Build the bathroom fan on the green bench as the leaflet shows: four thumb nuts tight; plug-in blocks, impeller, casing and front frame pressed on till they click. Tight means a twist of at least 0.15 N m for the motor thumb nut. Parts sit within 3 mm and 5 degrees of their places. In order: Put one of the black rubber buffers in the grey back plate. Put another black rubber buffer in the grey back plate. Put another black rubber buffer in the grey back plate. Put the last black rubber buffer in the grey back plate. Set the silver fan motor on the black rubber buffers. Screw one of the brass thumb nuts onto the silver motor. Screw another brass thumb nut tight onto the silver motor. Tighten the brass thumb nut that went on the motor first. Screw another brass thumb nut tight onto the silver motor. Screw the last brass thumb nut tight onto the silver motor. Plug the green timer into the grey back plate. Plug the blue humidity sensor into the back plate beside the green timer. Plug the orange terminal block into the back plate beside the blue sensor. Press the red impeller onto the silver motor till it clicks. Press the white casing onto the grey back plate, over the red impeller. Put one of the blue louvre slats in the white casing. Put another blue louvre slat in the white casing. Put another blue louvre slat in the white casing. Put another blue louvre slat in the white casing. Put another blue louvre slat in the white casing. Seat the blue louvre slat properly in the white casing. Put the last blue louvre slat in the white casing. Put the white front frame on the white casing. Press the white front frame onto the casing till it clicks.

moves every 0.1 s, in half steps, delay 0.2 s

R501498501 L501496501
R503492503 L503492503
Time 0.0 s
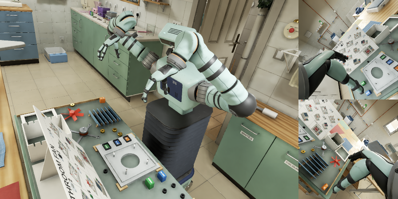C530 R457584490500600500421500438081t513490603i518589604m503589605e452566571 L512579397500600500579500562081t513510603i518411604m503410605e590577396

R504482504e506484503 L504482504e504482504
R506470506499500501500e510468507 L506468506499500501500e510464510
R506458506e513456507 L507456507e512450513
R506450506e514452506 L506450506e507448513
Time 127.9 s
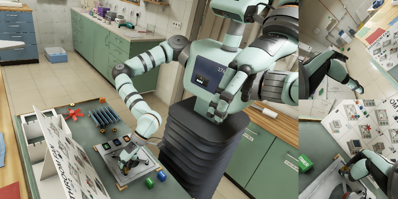C530 R495650375500600500422500438006t514526604i513552605m505538553e478588455 L533534316500600499576501565081t513510603i518411604m503410605e616526329

R503496503500520500500
hold
hold
R502496505500494500500t505527488i505472487
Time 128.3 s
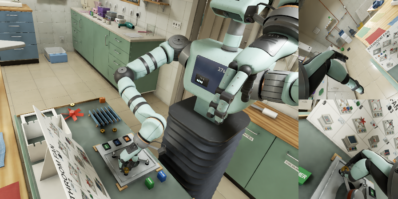C530 R495650375500600500411500455006t513526604i513552605m505538553e481590451 L533534315500600499576501565081t513510603i518411604m503410605e616525329

R502496505502480501500t501507498i501493498
R500498504502444501500t500499500i500501500
R500498504500410500500t499498500e459466548
R500498504501396498500t499498500i500501500
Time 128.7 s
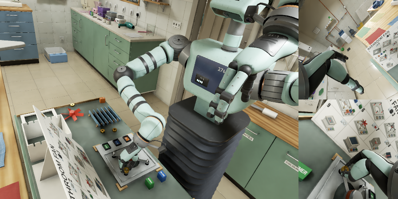C530 R495650375499600500417500444008t513526604i513554606m505538553e480589452 L533534315500600499576501565081t513510603i518411604m503410605e616525329

R500498504501392498500t499498499i500500499
R500496504499398497500t499494500i500504499m500500502e476440516
R503496503500408496500t500496500i500505499m500499505e488418484
R501496503499418497500t500498501i500504500m500498506
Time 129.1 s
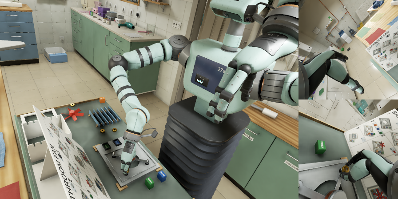C530 R495651376499600501471501404011t513523604i513556606m505538553e472581461 L533534316500600499576501565081t513510603i518411604m503410605e616526329

R496492498498434499500i500501501m500499506e505454469
R496492498498444499500i500499501m500500504e502522501
R500494500498444499500i500498500m500501503e505572519
R498496504501430498500
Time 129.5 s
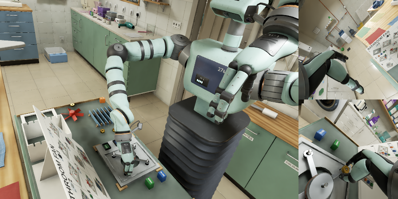C530 R495650375499600501536501407016t513520604i513561606m505536560e471567457 L533534316500600499576501565081t513510603i518411604m503410605e616526329

R499498506501410498500m500500501
R503498503499394497500
R504498500500392500500
R504496500500420500500
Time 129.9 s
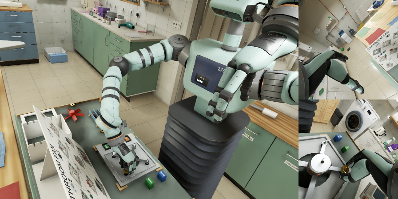C530 R494650376499600501575501434016t513520605i513559605m505537562e474581457 L533534316500600499576501565081t513510603i518411604m503410605e616525329

R504496502500464500500
hold
hold
R498496505501500503500
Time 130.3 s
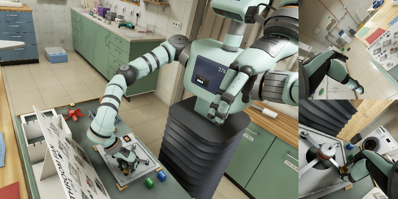C530 R495650375501600500599499485015t513520605i513559605m505536562e483585444 L533534315500600500576501565081t513510603i518411604m503410605e616525329

hold
Rt500503500i500497500
R503498503t500505500i500495500
R501498507500502500500t500505500
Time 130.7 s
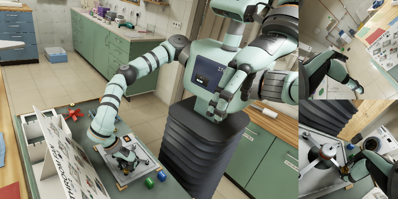C530 R495650376500600500599500486015t513520605i513559605m505536562e484584444 L533534316500600499576501565081t513510603i518411604m503410605e616525329

R499498506500504500500t500505500i500495500
R499496506500506500500t500499500i500495500
R500496504500512500500t501509497i501490497
R501496503498518499500t503525490i504475489m500500498
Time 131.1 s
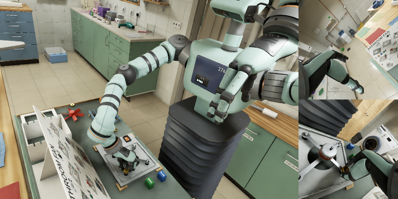C530 R495650376500600500599500484009t512524605i513555606m505536562e483584445 L533534316500600499576501565081t513510603i518411604m503410605e616525329

R499498502498526499500t505538479i508464477m500500497
R500496504500534500500t506540477i508463475e479494528
R500496504500538500500i507463475m500500497
R498496504500538500500t508540476
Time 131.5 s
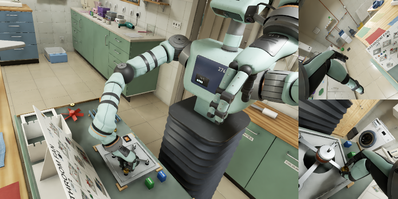C530 R495650376500600500595500468005t512526604i514552605m505537560e480585449 L533534316500600499576501565081t513510603i518411604m503410605e616525329

R499496502500538500500m500500497
R500496500498534499500t512539476
R499496502498520499500
Rt515539476m500500498
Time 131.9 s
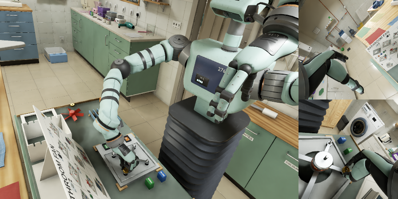C530 R495650376500600501582500443004t506527603i514551605m505537557e476583455 L533534316500600499576501565081t513510603i518411604m503410605e616525329

hold
hold
R500496500499504502500t516539476i507464476m500501498
R500496500499518502500
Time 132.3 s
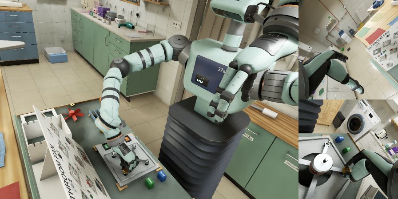C530 R495650376500600500579500438004t506527603i514551605m505537555e475583457 L533534316500600499576501565081t513510603i518411604m503410605e616525329

R500496500500532500500e488480512
R499496502500540500500
R499496502500540500500t517539475
R499496502500540500500
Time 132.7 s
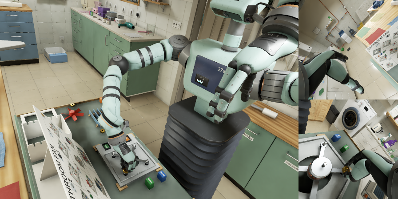C530 R495650376500600500567500426005t506527603i515551605m505538553e473581459 L533534316500600499576501565081t513510603i518411604m503410605e616526329

R497496501500538500500
R498496504500522500500
R498496504
R497496503499502502500t518539475i507464477
